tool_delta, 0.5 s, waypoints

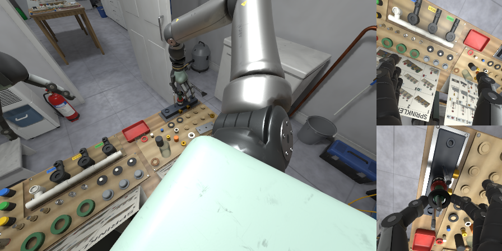R -48 503 633, 0 100 0, 84 0 -55, 34, tips 0 -27 145, 23 78 145, 0 25 146, -23 78 145. L -387 259 250, 0 100 0, 54 0 84, 126, tips 0 76 145, 23 -74 147, 0 -74 147, -23 -74 147. Camera 622, 0 79 62, 100 0 0

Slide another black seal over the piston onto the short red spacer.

R499501528500500500485t500508498i500500500m500488496r500500500 L500500500500500500500
